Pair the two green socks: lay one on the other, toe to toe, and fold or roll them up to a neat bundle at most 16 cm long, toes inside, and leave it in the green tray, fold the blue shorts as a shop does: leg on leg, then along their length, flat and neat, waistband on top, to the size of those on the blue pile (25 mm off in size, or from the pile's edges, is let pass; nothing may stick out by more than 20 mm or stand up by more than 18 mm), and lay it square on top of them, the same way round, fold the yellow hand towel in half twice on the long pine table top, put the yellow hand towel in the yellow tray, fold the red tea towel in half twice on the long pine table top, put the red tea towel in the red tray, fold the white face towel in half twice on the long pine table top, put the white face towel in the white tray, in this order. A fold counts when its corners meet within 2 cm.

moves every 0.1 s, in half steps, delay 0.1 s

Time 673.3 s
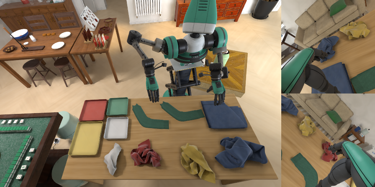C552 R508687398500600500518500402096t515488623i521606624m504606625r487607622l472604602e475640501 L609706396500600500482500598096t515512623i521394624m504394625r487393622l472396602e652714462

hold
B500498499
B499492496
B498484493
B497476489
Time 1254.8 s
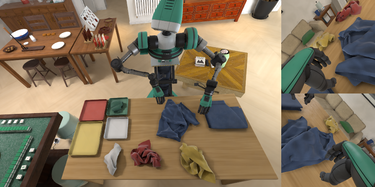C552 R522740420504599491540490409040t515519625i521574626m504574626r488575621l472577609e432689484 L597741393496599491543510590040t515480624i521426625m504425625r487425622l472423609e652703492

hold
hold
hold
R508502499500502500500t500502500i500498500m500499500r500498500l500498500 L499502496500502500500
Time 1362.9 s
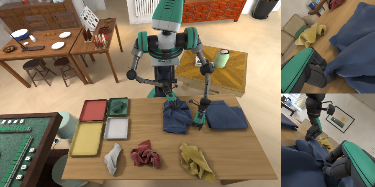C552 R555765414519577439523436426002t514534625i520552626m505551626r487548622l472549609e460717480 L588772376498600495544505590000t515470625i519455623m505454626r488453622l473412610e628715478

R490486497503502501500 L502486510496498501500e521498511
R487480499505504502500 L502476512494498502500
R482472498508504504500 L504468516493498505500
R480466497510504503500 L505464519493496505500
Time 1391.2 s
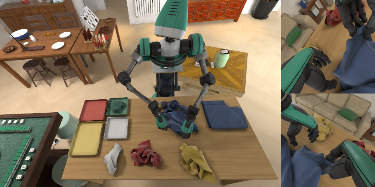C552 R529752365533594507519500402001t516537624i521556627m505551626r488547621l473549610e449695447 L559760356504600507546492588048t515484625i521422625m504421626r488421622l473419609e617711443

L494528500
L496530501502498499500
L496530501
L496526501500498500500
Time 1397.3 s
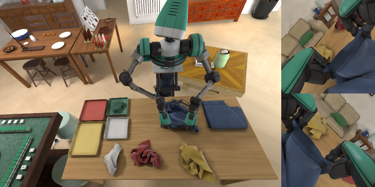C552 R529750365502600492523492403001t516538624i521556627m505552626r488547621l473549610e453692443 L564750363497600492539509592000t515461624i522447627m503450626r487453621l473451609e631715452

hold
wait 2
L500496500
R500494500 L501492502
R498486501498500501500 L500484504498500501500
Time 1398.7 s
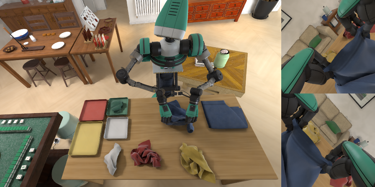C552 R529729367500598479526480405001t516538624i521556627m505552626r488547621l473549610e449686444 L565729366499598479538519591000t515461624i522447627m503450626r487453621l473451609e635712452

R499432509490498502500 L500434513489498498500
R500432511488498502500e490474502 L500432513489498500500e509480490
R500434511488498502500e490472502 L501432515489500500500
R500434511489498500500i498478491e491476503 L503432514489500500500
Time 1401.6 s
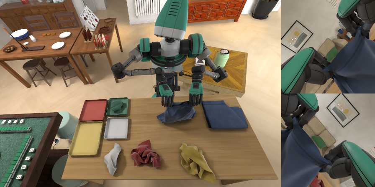C552 R529686374499589455529457415000t518539624i525556627m504549625r488547621l473549610e443672446 L565686374499589455535543583000t515461624i522446627m503450626r487453621l473451609e638702446

R502442516489500500500e497476503 L501436519489500500500
R501442519489500500500e497474503 L499438520489500500500
R501440519489500500500e499476503 L501438519489500500500
R501444519490498502500e498482501 L501442519492500501500
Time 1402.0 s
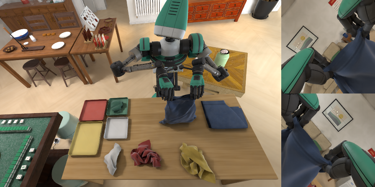C552 R529674378499585448529450418000t518539624i525557627m504549625r488547621l473549610e442667447 L565673377500585447535549580000t515461624i522446627m503450626r487453621l473451609e637697444

R500442517490498502500e499478503 L501438519490500502500
R499446520489500500500 L501442519489500500500
R501438521489500498500 L501436519487500500500
R500444522489500500500 L500442522489500500500
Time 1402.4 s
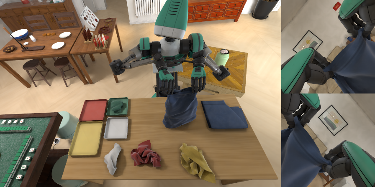C552 R529661381500581441530444423000t518540624i525557627m504549625r488547621l473549610e442663447 L566660380499581441535555576000t515461624i522446627m503450626r487453621l473451609e636692441

R500442522490500502500 L499438520489500500500
R500442522489500500500 L501438519489500500500
R501444519489500500500 L501442521489500500500
R500452517489500500500e501476504 L501448519489500500500
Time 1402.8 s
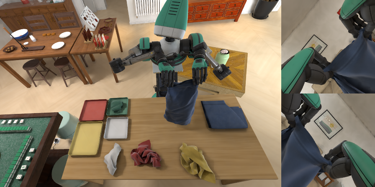C552 R529649385499576435530438427000t518540623i525557627m504549625r488547621l473549610e443659447 L566647384499576435535561571000t515461624i522446627m503450626r487453621l473451609e634686438

R499460515492500501500 L500456517492500501500
R500472511494500500500 L500470513494500500500
R500482506 L500480506
R500492504 L499492503
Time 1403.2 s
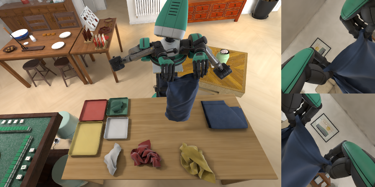C552 R529642388499572431530434431000t518540623i525557627m504549625r488547621l473549610e443655448 L566639387499572431535565567000t515461624i522446627m503450626r487453621l473451609e633682436

hold
hold
L501498502
hold
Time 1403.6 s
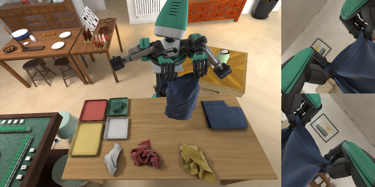C552 R529641388499572431530434431000t518540623i525557627m504549625r488547621l473549610e443655448 L566638387499572431535565567000t515461624i522446627m503450626r487453621l473451609e633681436

hold
hold
hold
hold
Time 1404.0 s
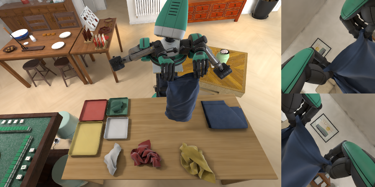C552 R529641388499572431530434431000t518540623i525557627m504549625r488547621l473549610e443655448 L566638387499572431535565567000t515461624i522446627m503450626r487453621l473451609e633681436

hold
hold
hold
hold
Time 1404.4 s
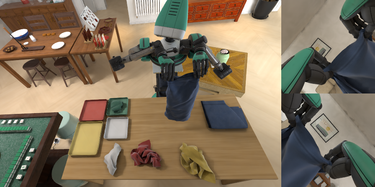C552 R529641388499572431530434431000t518540623i525557627m504549625r488547621l473549610e443655448 L566638387499572431535565567000t515461624i522446627m503450626r487453621l473451609e633681436

hold
hold
hold
hold
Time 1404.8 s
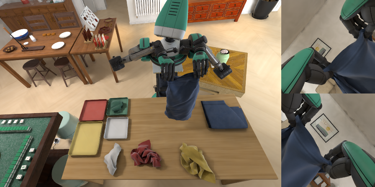C552 R529641388499572431530434431000t518540623i525557627m504549625r488547621l473549610e443655448 L566638387499572431535565567000t515461624i522446627m503450626r487453621l473451609e633681436

hold
hold
hold
hold
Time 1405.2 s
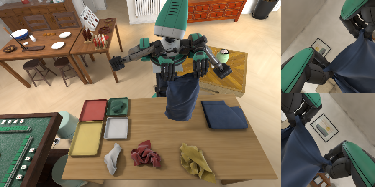C552 R529641388499572431530434431000t518540623i525557627m504549625r488547621l473549610e443655448 L566638387499572431535565567000t515461624i522446627m503450626r487453621l473451609e633681436

hold
hold
hold
hold
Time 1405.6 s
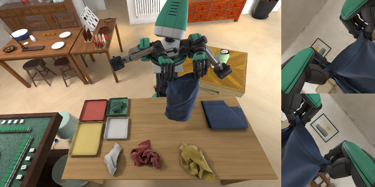C552 R529641388499572431530434431000t518540623i525557627m504549625r488547621l473549610e443655448 L566638387499572431535565567000t515461624i522446627m503450626r487453621l473451609e633681436

hold
hold
hold
hold
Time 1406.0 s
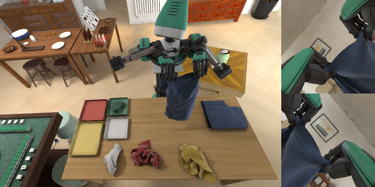C552 R529641388499572431530434431000t518540623i525557627m504549625r488547621l473549610e443655448 L566638387499572431535565567000t515461624i522446627m503450626r487453621l473451609e633681436

hold
hold
hold
hold
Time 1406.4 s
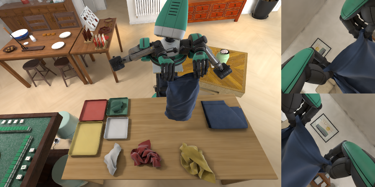C552 R529641388499572431530434431000t518540623i525557627m504549625r488547621l473549610e443655448 L566638387499572431535565567000t515461624i522446627m503450626r487453621l473451609e633681436

hold
hold
hold
hold
hold
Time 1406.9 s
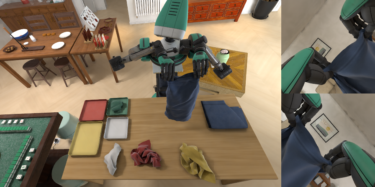C552 R529641388499572431530434431000t518540623i525557627m504549625r488547621l473549610e443655448 L566638387499572431535565567000t515461624i522446627m503450626r487453621l473451609e633681436

hold
hold
hold
hold
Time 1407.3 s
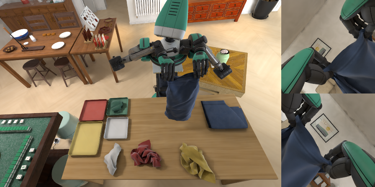C552 R529641388499572431530434431000t518540623i525557627m504549625r488547621l473549610e443655448 L566638387499572431535565567000t515461624i522446627m503450626r487453621l473451609e633681436

hold
hold
hold
hold
hold
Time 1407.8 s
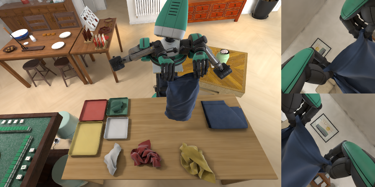C552 R529641388499572431530434431000t518540623i525557627m504549625r488547621l473549610e443655448 L566638387499572431535565567000t515461624i522446627m503450626r487453621l473451609e633681436

hold
L501496502
R500500500 L501494502
L499490503
R500502500 L498488501
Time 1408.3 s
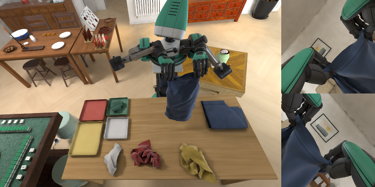C552 R529641388499572431530434431000t518540623i525557627m504549625r488547621l473549610e443655448 L566638387499572431535565567000t515461624i522446627m503450626r487453621l473451609e633681435

R501502502 L498484501
R501502502 L498482501
R501502502 L498482501
L499484503
